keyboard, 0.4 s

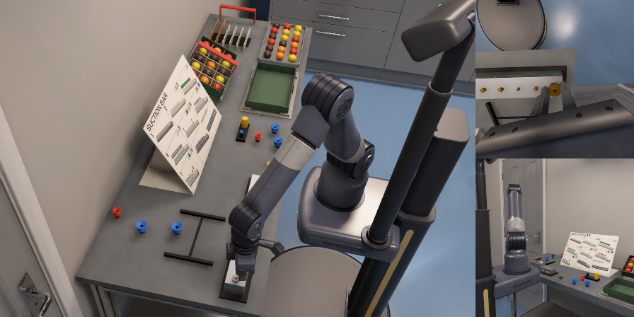R 62 1109 685, 0 100 0, 6 0 -100, 24. Base. Camera 1213, 3 71 71, 100 -5 0

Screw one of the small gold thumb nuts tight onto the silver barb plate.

> a11 f4 w1 x9
